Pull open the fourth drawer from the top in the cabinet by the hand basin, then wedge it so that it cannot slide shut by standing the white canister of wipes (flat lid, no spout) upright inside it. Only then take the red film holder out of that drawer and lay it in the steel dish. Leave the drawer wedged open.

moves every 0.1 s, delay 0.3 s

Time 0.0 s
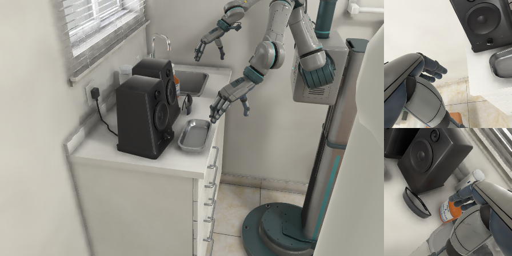C532 R521623602500600500403500477093t515490622i521603619m504605623r487605619l472601598e607556666 L531625478500600500597500523093t515510622i521397619m504395623r487394619l472398598e587551555

hold
R500503500 L500503500
R500509500e500509500 L500509500e500509500
R500518500e500518500 L500517500e500518500
R500524500e499522500 L500523500e500522500
R499525500e499521500 L499525500e499521499
R500522500e499520500 L500523500e499520499
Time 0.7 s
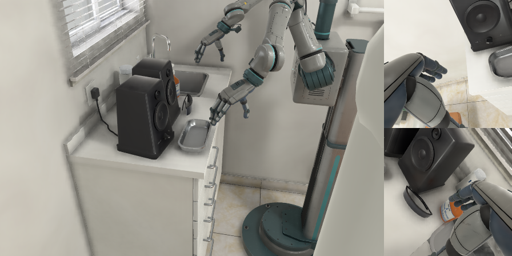C532 R521628602500600500403500477093t515490622i521603619m504605623r487605619l472601598e607560666 L531629478500600500597500523093t515510622i521397619m504395623r487394619l472398598e586554555

R500520500e500520500 L500520500e500520500
R500517500e501520500 L500517500e501520501
R500512500e502519500 L500513500e502519502
hold
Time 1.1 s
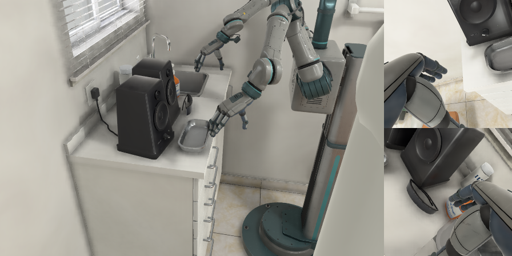C532 R521638602500600500403500477093t515490622i521603619m504605623r487605619l472601598e607569666 L531640478500600500597500523093t515510622i521397619m504395623r487394619l472398598e586564554

hold
hold
hold
hold
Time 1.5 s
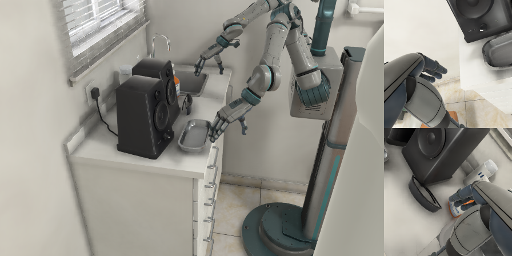C532 R521641602500600500403500477093t515490622i521603619m504605623r487605619l472601598e608573666 L531643478500600500597500523093t515510622i521397619m504395623r487394619l472398598e587568555

R494495508500502501500 L502508498504498500500r500501500
R489487516500505502500 L504516496508495500500t500499500r500502500l500501501
R484481522499507502500 L505524494511492500500t500492501i500504501m500502500
R479476529499508503500 L506530493513490500500t500497500i500502501m500503500r500502500l500502501
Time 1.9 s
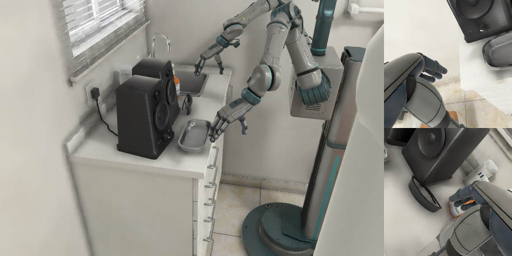C532 R520640603499600500402499478093t515490622i521603619m504605623r487605619l472601598e608573667 L532644477500600502597499524093t515510622i521397619m504395623r487395619l472398598e586568553

R477475532499509503500 L507532495514489499500t500487502i500506502m500504501
R477473534500509504500 L508533497514488499500t500501499i500501500m500503500r500502500l500501501
R479473533500509504500 L508533498512487499500t500491501i500503501m500503500
R480473532499509504500 L509532499512487499500t500504499i500499500r500502500
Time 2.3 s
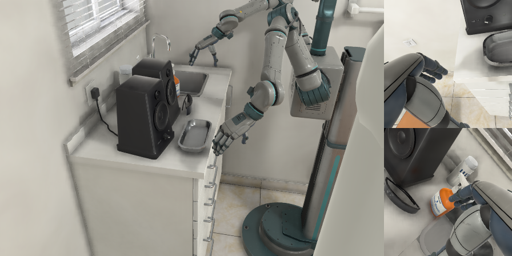C532 R511630615495600499401495490093t515490622i521603619m504605623r487605619l472601598e610574669 L534656476499598521593493537090t515504623i521400620m504398623r488397619l472400599e580568543

R481473534498508505500 L509532501512486498500l500501501e488506479
R483472534498508505500 L508532503511486498500t500504499i500501500m500499500r500502500l500502501
R486473534498508505500 L508532504510486498500t500495500i500504501m500501500
R488475532498507506500e505499502 L508532505510485498500t500498500i500502501m500503500r500503500l500502501
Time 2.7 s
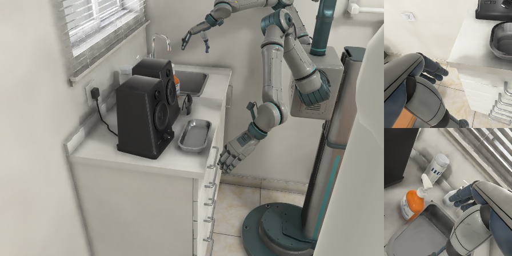C532 R502618630488599498401489503093t515490622i521603619m504605623r487605619l472601598e611575671 L538670476495592539583482552086t515502623i521401621m504401623r488400620l472401600e573571534

R492480526499505505500 L507531505510485497500t500486501i500505501m500504500r500502500
R496486519499504504500 L507531506510486497500t500500499i500501501r500502500
R498493510 L508532507510485497500t500490500i500504501m500503500l500501501
R499498503 L508531508509485497500t501487499i500508501m500506500r500501500
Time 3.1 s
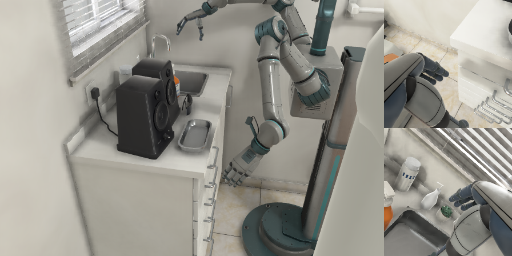C532 R497607644481598496403481514093t515490622i521603619m504605623r487605619l472602598e612575672 L541684478488585552569469566080t515498623i521404621m504403623r488403620l472403601e567576527

L507530508509485497500t500490500i500506501m500505500
L506531509509484497500t500508500i500498500m500501500r500503500l500503501
L507530509509484497500t499513500
L507529510508485498500t500509500i500498500m500499500r500503500l500503501
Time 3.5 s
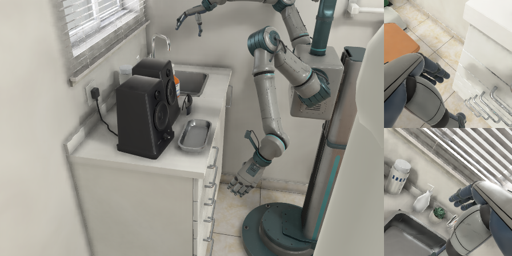C532 R497605647479598496403480516093t515490622i521603619m504605623r487605619l472602598e613575672 L544698482479577560551456574060t516485622i521412623m504408623r488404620l472404602e561583520

L507529510508485498500t500503499m500501500r500502500l500502501
L508530510508484497500i499500500m500499500r500503500l500499500
L508530511508484497500t500491500i500504501m500502500l500501501
L508529511508484497500t500497500i500502501m500503500r500503500
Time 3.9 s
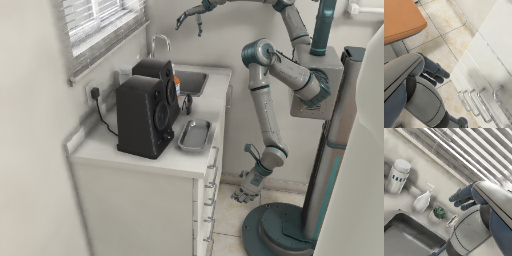C532 R497605647479598496403480516093t515490622i521603619m504605623r487605619l472602598e613575672 L546711486467569564531444577073t515496622i521408622m504408623r488407620l472408603e556591514

L508528512508484497500t501486500i500508501m500505500l500503501
L508527512508484498500t500501500i500501500m500503500r500502500l500503501
L508528513508484498500t500491500i500506501m500503500
L508528513507484497500t499504500i500499500r500503500
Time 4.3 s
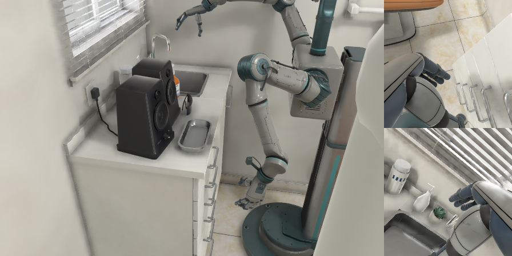C532 R497605646479598496403480516093t515490622i521603619m504605623r487605619l472602598e613575672 L549724491454563563509433574064t515490622i521412623m504411623r488410620l472409604e553601507

L508527513507484497500t500494499i500505500m500503499l500501501
L508526513508484498500t500504500i500499500m500502500r500503500
L507527513508484498500t500492499i500503500m500504500l500502501
L506527513507484497500t500503500i500499499m500502500r500502500l500503501
